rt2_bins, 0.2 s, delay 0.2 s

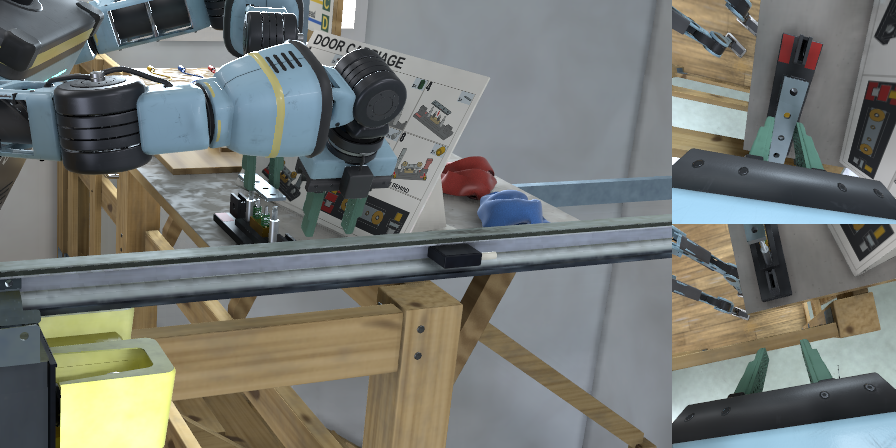R 595 -198 109, -18 33 -93, 88 48 0, 45. L 481 -2 99, 0 0 -100, 88 48 0, 27. Base. Camera 674 -1553 555, -5 95 -31, 99 8 8

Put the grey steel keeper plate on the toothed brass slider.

0 128 128 128 128 128 128 150 128 128 128 128 128 128 253 128 128 128
